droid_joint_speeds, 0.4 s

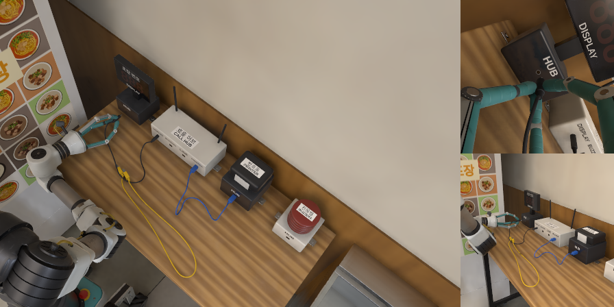R joints 31 -3 -85 71 -51 -90 158, 596 118 45, 96 -24 -16, -12 -83 55, 7, tips 0 -7 201, 12 8 201, -7 2 201. Torso joints 367. Base. Camera -18 -568 1335, 48 17 -86, 49 -86 10

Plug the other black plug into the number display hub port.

[0.02, -0.02, 0.00, -0.06, 0.01, 0.03, 0.01, 1.00, 0.000, 0.000, 0.000, 0.000, 0.000, 0.000, 0.000, 0.000, 0.000, -0.001, -0.001, 0.001, 0.000]
